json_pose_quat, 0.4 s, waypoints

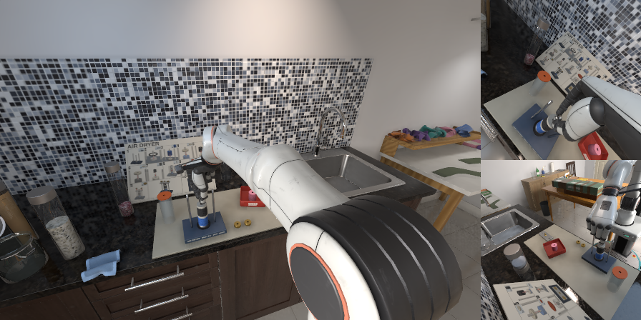R 637 146 161, 0 0 -100, 93 36 0, 3, tips 21 48 176, 23 81 178, 9 64 89, -14 61 80, -31 59 73. Camera 30 136 618, 86 -20 -46, -23 -97 0
{"arm": {"position": [0.637, 0.146, 0.161], "rotation": [0.001, 0.565, 0.825, -0.002], "gripper": 0.003, "thumb": [0.021, 0.048, 0.176], "index": [0.023, 0.081, 0.178], "middle": [0.009, 0.064, 0.089], "ring": [-0.014, 0.061, 0.080], "little": [-0.031, 0.059, 0.073]}}

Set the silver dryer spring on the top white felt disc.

{"arm": {"position": [0.637, 0.145, 0.154], "gripper": 0.000, "thumb": [0.022, 0.058, 0.174], "index": [0.024, 0.072, 0.175], "middle": [0.009, 0.063, 0.089], "little": [-0.030, 0.058, 0.073]}}
